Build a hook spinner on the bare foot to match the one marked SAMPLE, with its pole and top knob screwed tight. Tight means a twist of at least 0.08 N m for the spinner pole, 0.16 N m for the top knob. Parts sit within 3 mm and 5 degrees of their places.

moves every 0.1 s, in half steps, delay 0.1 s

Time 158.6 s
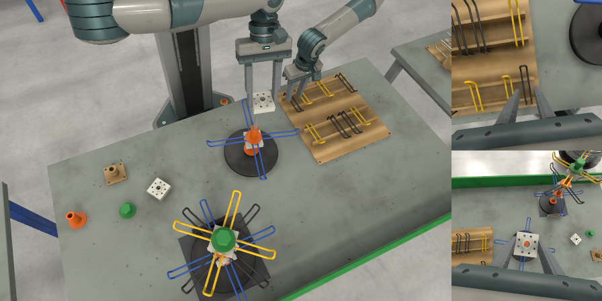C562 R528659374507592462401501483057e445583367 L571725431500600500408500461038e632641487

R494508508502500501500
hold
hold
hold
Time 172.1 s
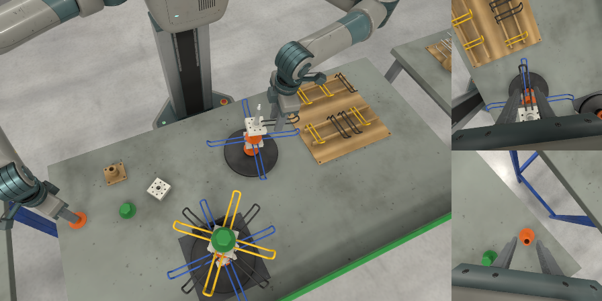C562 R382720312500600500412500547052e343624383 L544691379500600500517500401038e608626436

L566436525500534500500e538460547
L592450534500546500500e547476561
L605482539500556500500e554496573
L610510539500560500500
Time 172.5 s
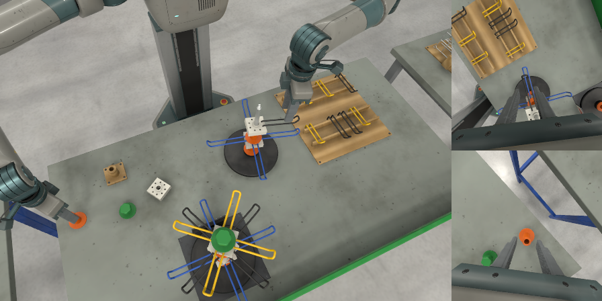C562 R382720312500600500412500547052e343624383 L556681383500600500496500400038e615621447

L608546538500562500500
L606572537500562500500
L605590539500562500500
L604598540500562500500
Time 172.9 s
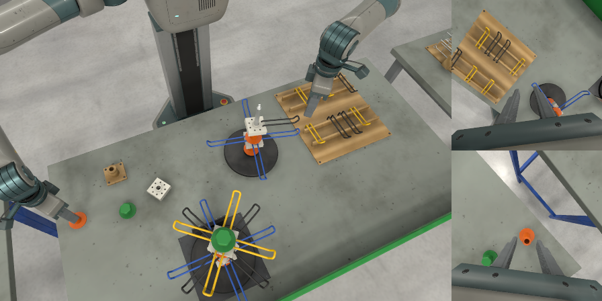C562 R382720312500600500412500547052e343625383 L574690389500600500460500408038e624628461

L604600537500562500500
L604600537500562500500
L602598536500560497500
L599596537498560499500
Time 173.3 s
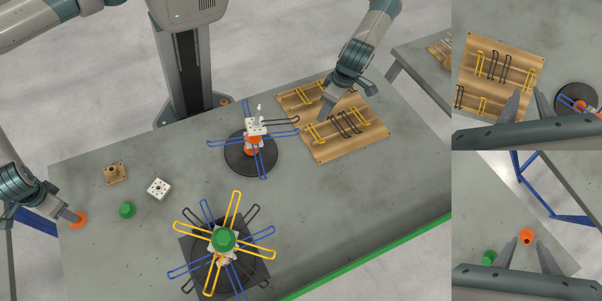C562 R382719312500600500412500547052e343625383 L592707395499600500429500429038e629636474

L590584533498554499500e512524545
L576572528498546499500
L554552521498532499500
L536534516498522499500
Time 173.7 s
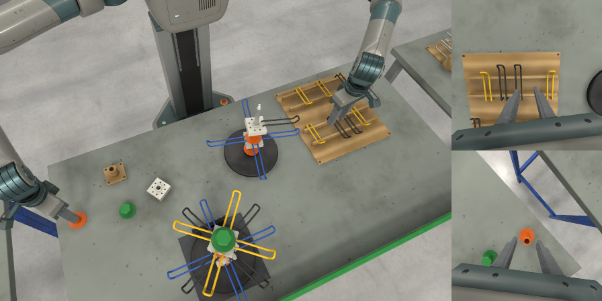C562 R383719312500600500412500547052e343625383 L607722400500600500411500454038e631640481

L519516508
L509506504
hold
hold
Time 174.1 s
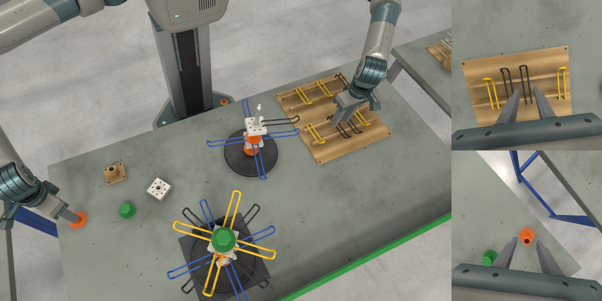C562 R383720312500600500412500547052e343625383 L610725402500600500408500461038e631641483

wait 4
L499498502
hold
L497498500
hold
hold
hold
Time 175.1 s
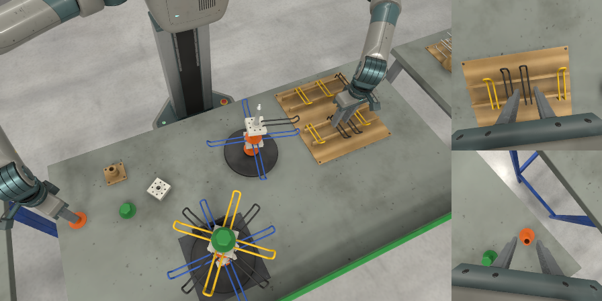C562 R383720312500600500412500547052e343625383 L610725401500600500408500461038e631641483

L500506503
L500516503
L499530502
L499538502
L499534502
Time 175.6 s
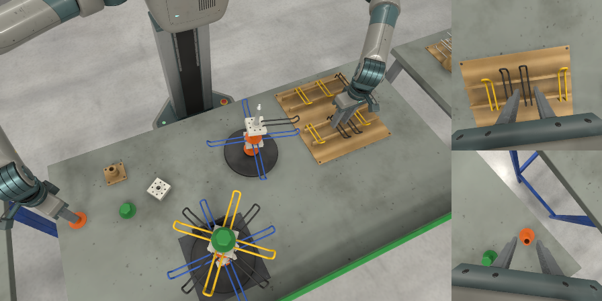C562 R383719312500600500412500547052e343625383 L610729401500600500408500461038e631643482

L499524502
L500512500500500500500
hold
hold
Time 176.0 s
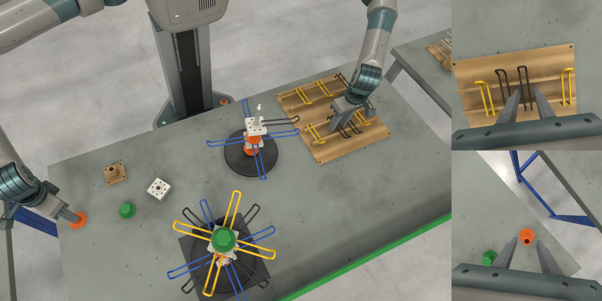C562 R383719312500600500412500547052e343625383 L610733401500600500408500461038e630644481

hold
L500498503500500500462
hold
hold
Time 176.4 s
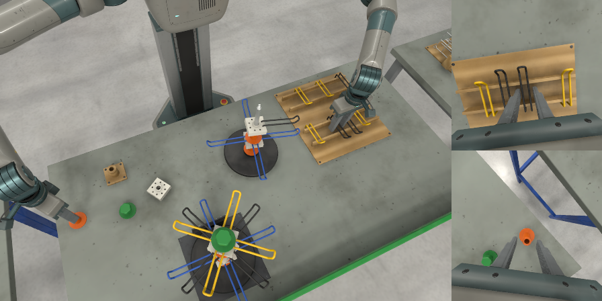C562 R383720312500600500412500547052e343625383 L610733401500600500408500461021e630644481

hold
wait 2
L500488503
L498474503500502500500
L486452502500506500500
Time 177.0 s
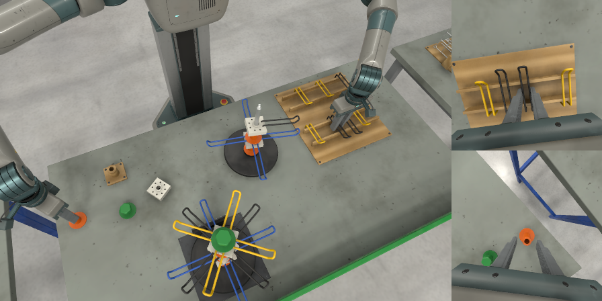C562 R383720312500600500412500547052e343625383 L610732401500600500408500461021e630644482

L466438503500514500500
L433432504498530499500
L402436506498544499500
L379440504499554502500e490480459
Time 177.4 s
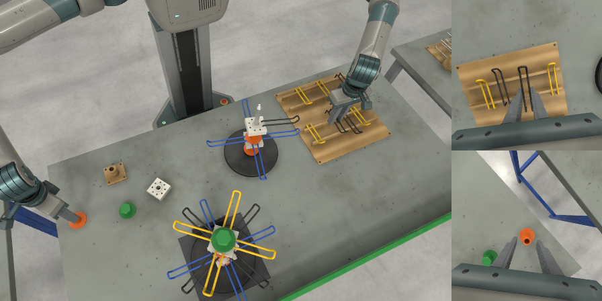C562 R383719312500600500412500547052e343625383 L600721401501600499403501475021e631640480

L368444506499558502500e487476449
L362446507499560502500
L361446509499562502500
L361446509499562502500
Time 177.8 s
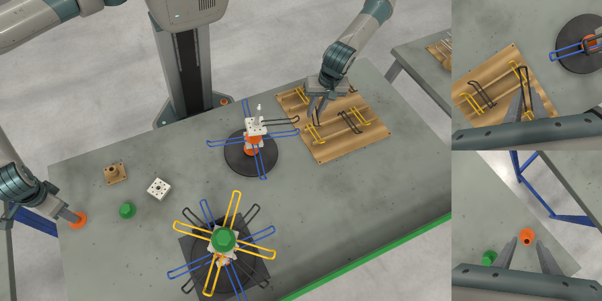C562 R382720312500600500412500547052e343625383 L577712402500600498401501511021e628636471

L362446507499562502500
L362446507500562503500
L363444505500562503500e448472401
L366446498499562502500e444472400
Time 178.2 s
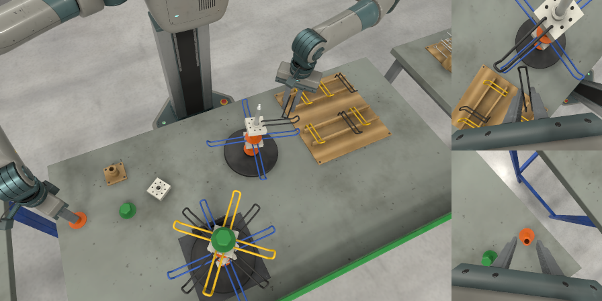C562 R382720312500600500412500547052e343625383 L553702403499600498412500547021e621633456

Re506496495 L372446487498562503500e435470399
L381448471499562504500e427472399
L391450453499562504500
L399452435499562504500
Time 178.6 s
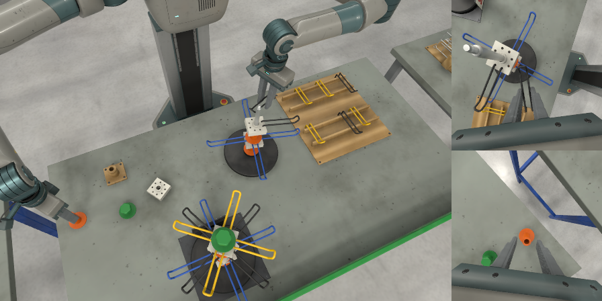C562 R382719312500600500412500547052e343624383 L531693398497600498435499576021e609627438

L408454419498560503500
L417456406498560503500
L427460399498558503500
L444476413497548500500
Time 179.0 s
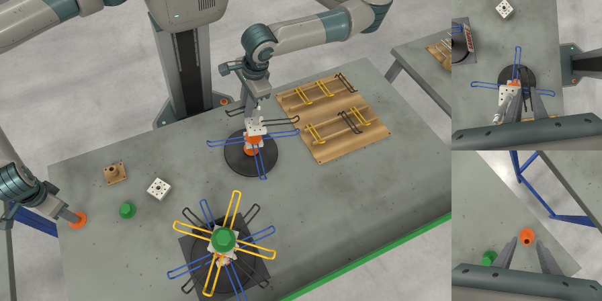C562 R382720312500600500412500547052e343623383 L516686382495600500467498594021e594624424

L461492435497536500500
L478504462
L492510484
L500508497499502502500
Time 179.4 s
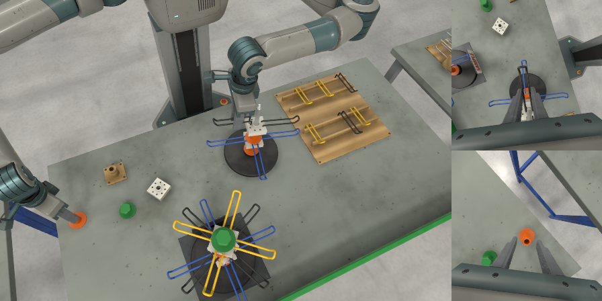C562 R382720312500600500412500547052e343623383 L511686373495600500482499598021e587624418

hold
hold
hold
hold
L500498503
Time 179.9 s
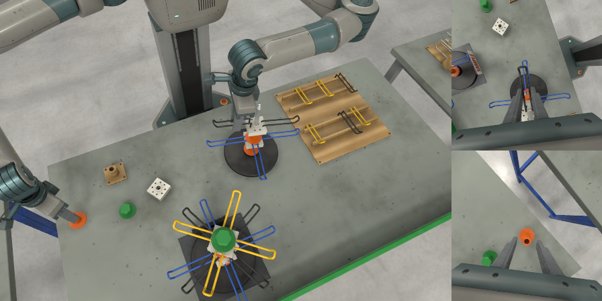C562 R382720312500600500412500547052e343623383 L511686373494600500482499598021e587624418

hold
L502498504
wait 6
L500500503
hold
L501504506498500499500
L501506506
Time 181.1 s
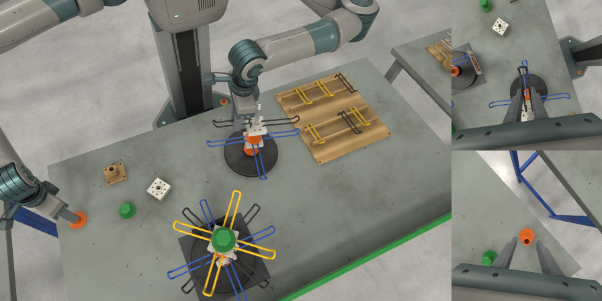C562 R382720312500600500412500547052e343623383 L511687373494600500482499598021e587625418

L501508506
L502510504
L500512503
L500512503
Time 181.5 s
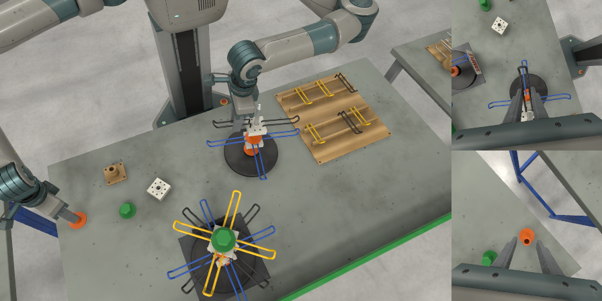C562 R382720312500600500412500547052e343623383 L511689373495600499482500598021e587626418

L500512503
L500510503
L500510503
L500510503
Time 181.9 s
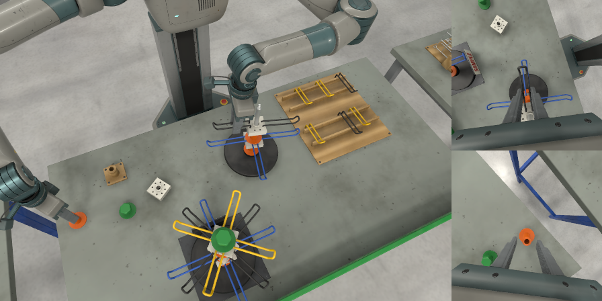C562 R382720312500600500412500547052e343623383 L511691373495600499482500598021e587627418

L500510503
L500506503
hold
hold
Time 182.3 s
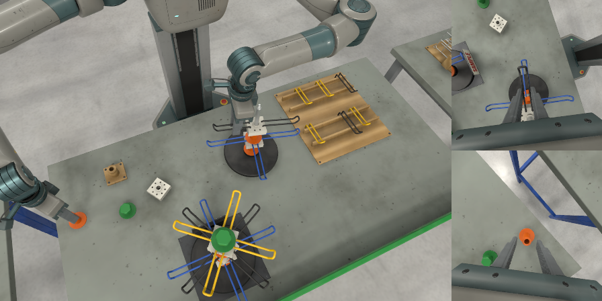C562 R382720312500600500412500547052e343623383 L511693373495600499482500598021e587628418

L500500503500500500517
hold
hold
hold
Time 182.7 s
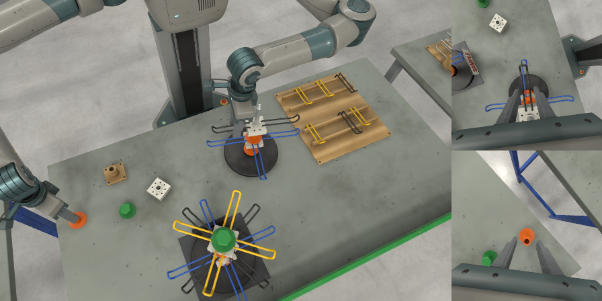C562 R382720312500600500412500547052e343623383 L511693373495600500482499598038e587628418

L500494503
L500484503
L503470507
L506456526500492500500
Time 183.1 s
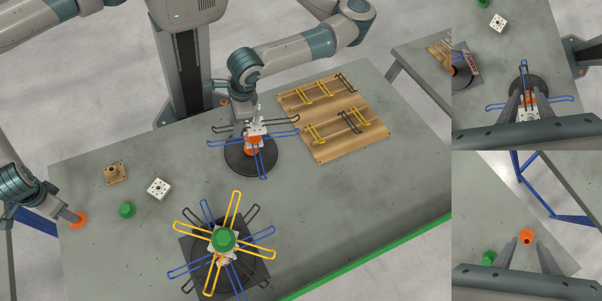C562 R382720312500600500412500547052e343623383 L511692373495600500482499598038e587627418

L513452551500480500500
L536464577500466500500
L565478588501454498500e569478555
L598490583501448498500
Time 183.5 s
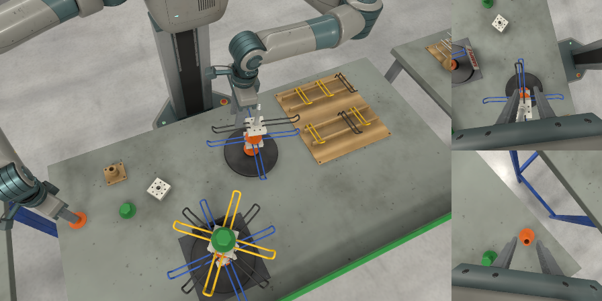C562 R382720312500600500412500547052e343623383 L514685382495600498469500595038e595623424

L623496569501444498500
L641500557503442500500
L649500550503442500500
L651500547504442498500
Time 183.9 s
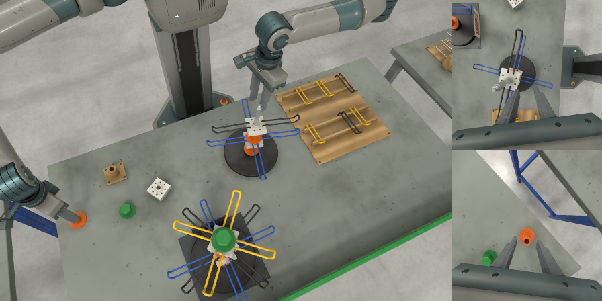C562 R383719312500600500412500547052e343624383 L535684393496600497439500580038e612622442

L649502546502442497500e578502618
Re503506495 L646510543502442497500e570506619
L644522539501444498500e559508616
L640536534503444500500e547522605
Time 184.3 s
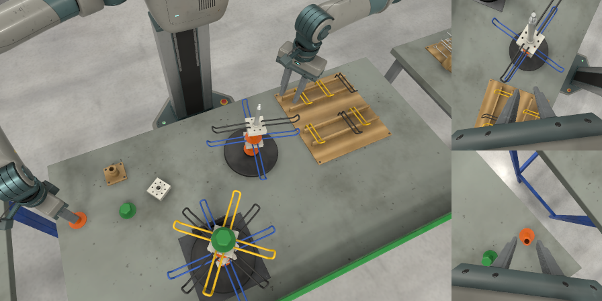C562 R382720312500600500412500547052e343624383 L561685400498600497416500554038e625623463

L636548526501444498500e539528597
L632564521502442497500e528532581
L628578518502442497500e521532570
L624588513501442498500
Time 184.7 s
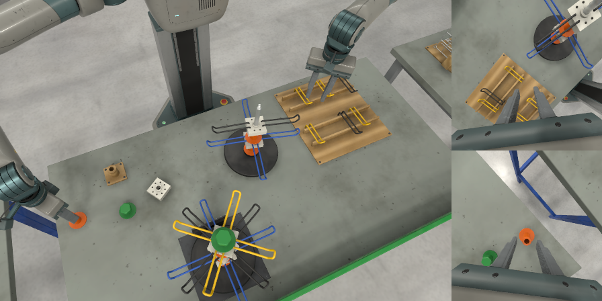C562 R382720312500600500412500547052e343624383 L584695405499600498403499522038e631628479

L620594507501442498500
L619596506501444498500
L617596505501444498500
L607588505501450498500
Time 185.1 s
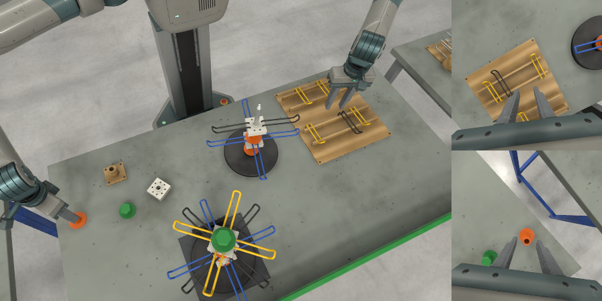C562 R383719312500600500412500547052e343625383 L605711406499600500401499488038e633635487

L590576505500458497500
L566554503500468497500
L544536504498478499500
L523516502
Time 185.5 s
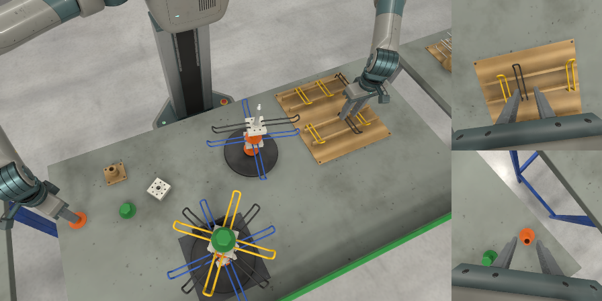C562 R383719312500600500412500547052e343625383 L620724407500600501407500464038e633639489

L509506501
hold
hold
hold
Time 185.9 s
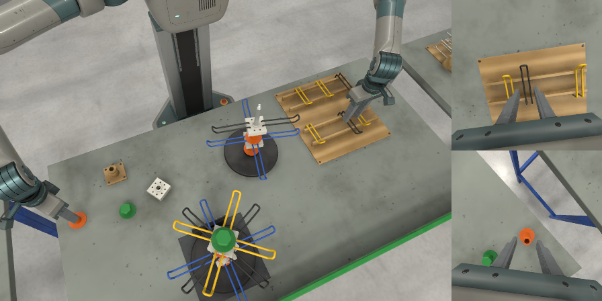C562 R383719312500600500412500547052e343625383 L622725407500600500408500461038e633640490

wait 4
L499498502
hold
hold
L499506502
L500516500
L499530502
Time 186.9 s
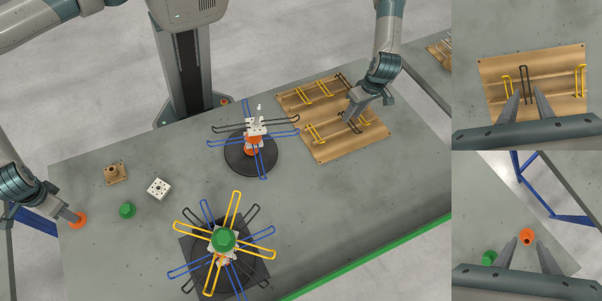C562 R383719312500600500412500547052e343625383 L622726406500600500408500461038e633640489

L499540502
L499536502
L499526502
hold
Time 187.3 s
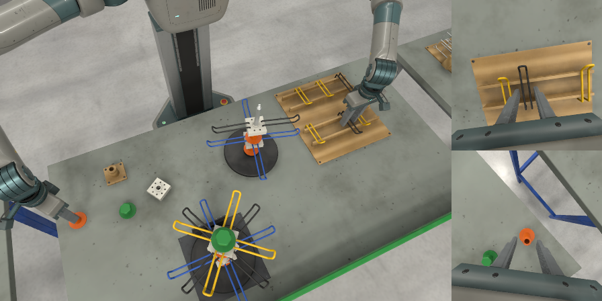C562 R383719312500600500412500547052e343625383 L622732406500600500408500461038e632643488

hold
hold
L499500502500500500462
hold
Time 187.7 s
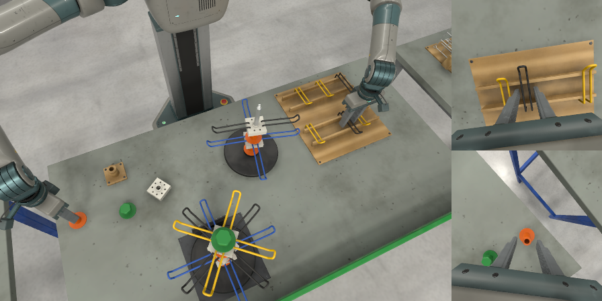C562 R383719312500600500412500547052e343625383 L622733406500600500408500461030e632643488

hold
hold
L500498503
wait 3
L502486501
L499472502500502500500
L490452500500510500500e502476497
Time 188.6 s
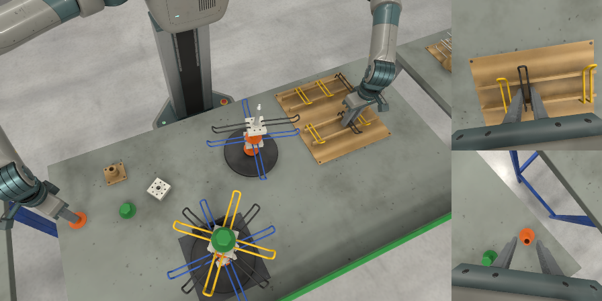C562 R383720312500600500412500547052e343625383 L622732406500600500408500461021e632642488

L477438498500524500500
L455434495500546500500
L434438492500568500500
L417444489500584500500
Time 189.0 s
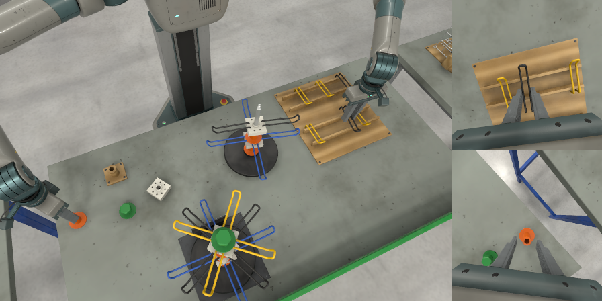C562 R383719312500600500412500547052e343624383 L617722405500600500402500478023e633638488

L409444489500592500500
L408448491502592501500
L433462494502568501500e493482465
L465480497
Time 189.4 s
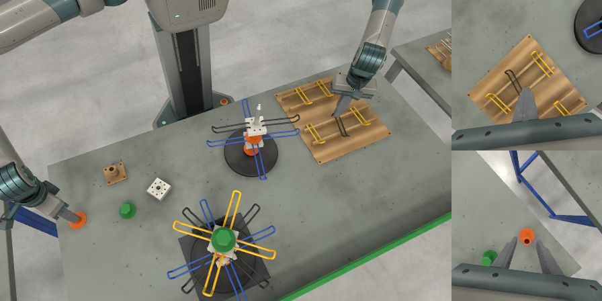C562 R383720312500600500412500547052e343624383 L601713403500600500405500531000e632635482

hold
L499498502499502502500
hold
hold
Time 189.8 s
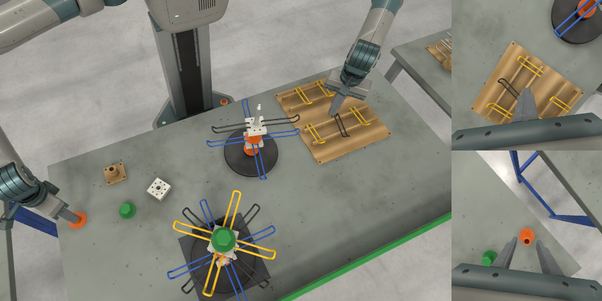C562 R383720312500600500412500547052e343624383 L599712403500600500409500540000e631634481

L502500501500498500510
L509506501500488500508
L522516501500476500524
L540530499500454500500
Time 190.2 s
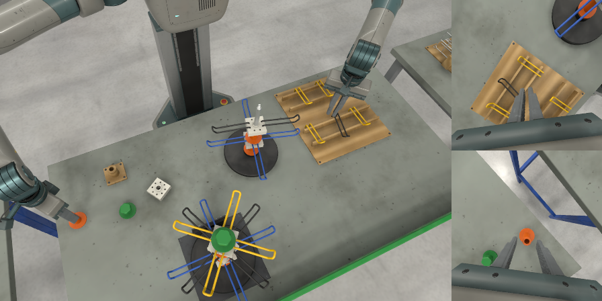C562 R382720312500600500412500547052e343624383 L600712403500600500407500537006e631635481

L557540496499436502524
L561544497499432502500
L556540498500440500500
L540528499500454500500
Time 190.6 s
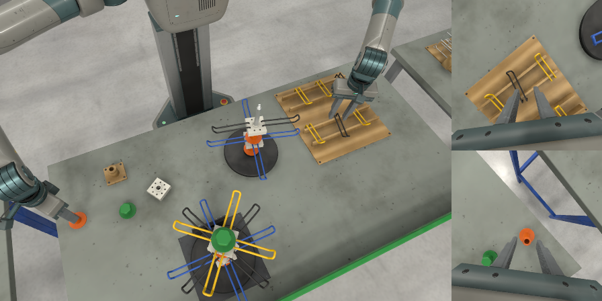C562 R383720312500600500412500547052e343624383 L609719402499600500400499502038e632638483

L526518499500470500500
L513508499498484499500
hold
hold
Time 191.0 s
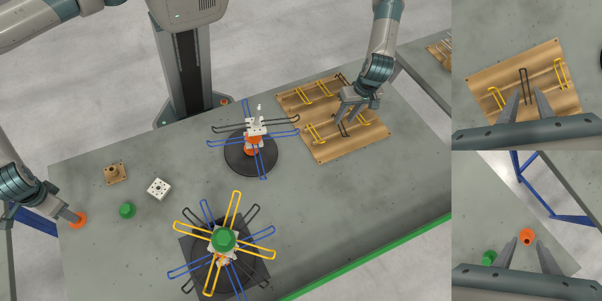C562 R383720312500600500412500547052e343624383 L613723401499600500401499485038e632639484

hold
hold
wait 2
L500506503
L500516503
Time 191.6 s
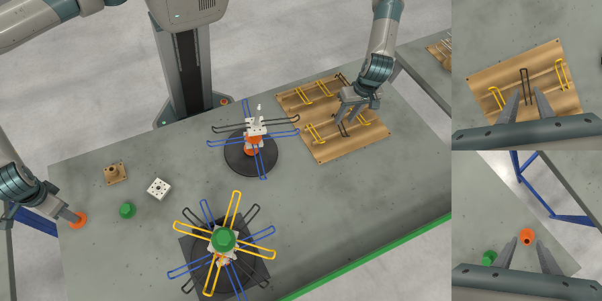C562 R383719312500600500412500547052e343624383 L613723401499600500401499484038e632639484

L500532503
L500544503
L500546503
L502542501e495514487
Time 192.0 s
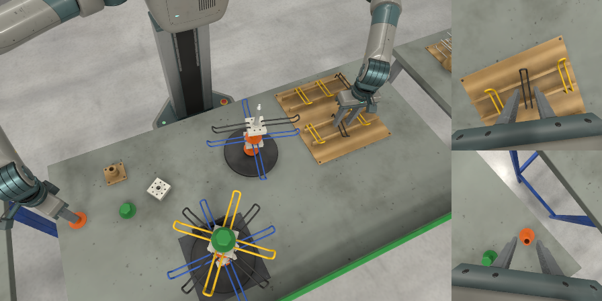C562 R383720312500600500412500547052e343624383 L613730401499600500401499485038e631642483

L500532503
L502520501
hold
hold
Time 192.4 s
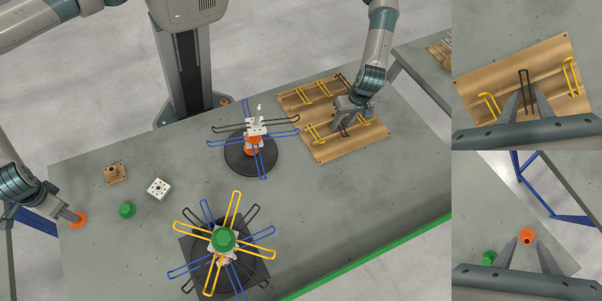C562 R383720312500600500412500547052e343625383 L613734402499600500401499484038e631643482

hold
L499498502501500498462
hold
hold
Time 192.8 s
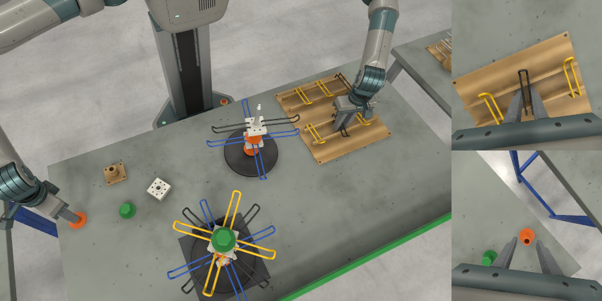C562 R383719312500600500412500547052e343625383 L613734401500600500401500484021e631644482

hold
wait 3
L500486503
L498472503499502502500
L489454505499510502500
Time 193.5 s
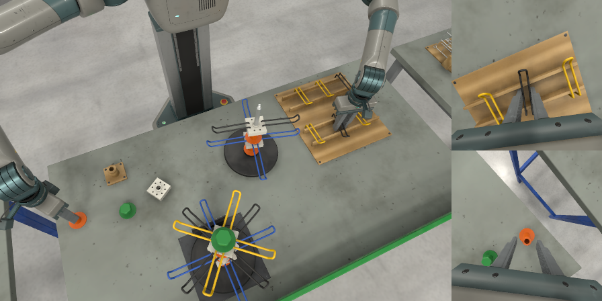C562 R383720312500600500412500547052e343625383 L613733402500600500401500485021e631643482

L475440507500524500500
L452438512500548500500
L430442516500570500500
L414450520500584500500
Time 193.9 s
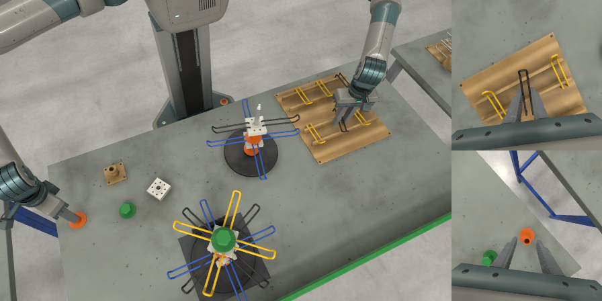C562 R383719312500600500412500547052e343625383 L608724402500600500400500503021e631639483

L406454521500592500500e497480480
L403456522502596501500e496478475
L402456520502596501500e493480468
L403454519502596501500e489484460
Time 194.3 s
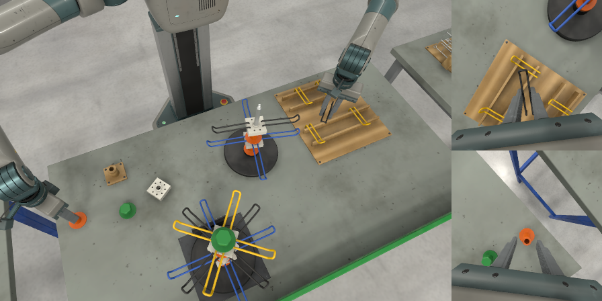C562 R383720312500600500412500547052e343625383 L592716406500600499417501555021e631635480

L401454518502596501500e487482453
L403454514502598501500e486480451
L403456509502598501500e480478439
L404456500502596501500
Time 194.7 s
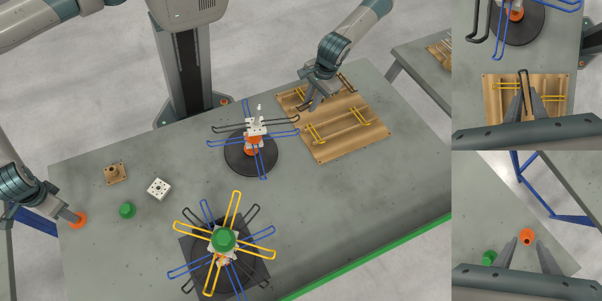C562 R383720312500600500412500547052e343624383 L575708408500600500462500592021e629632472

L404456493502596501500
L404454486500596503500
L406454480500596503500
L407454475499596502500e450474412
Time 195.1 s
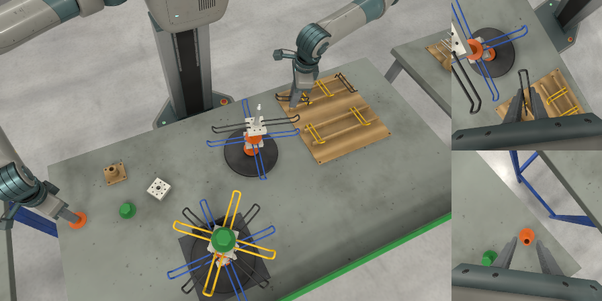C562 R382720312500600500412500547052e343624383 L558701406500600500519500598021e623628458

L408456471500598500500e444470410
Re505502496 L407456468500598500500e439470410
L407456468500596500500
L409454469500594500500
